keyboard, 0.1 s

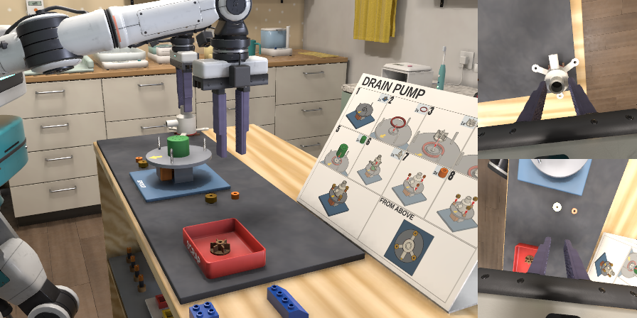R -15 269 860, 0 100 0, 89 0 46, 29. L -164 313 1435, 0 100 0, -39 0 92, 46. Camera 416, 0 32 95, 100 0 0

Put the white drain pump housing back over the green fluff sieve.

L> d1 f2 s1
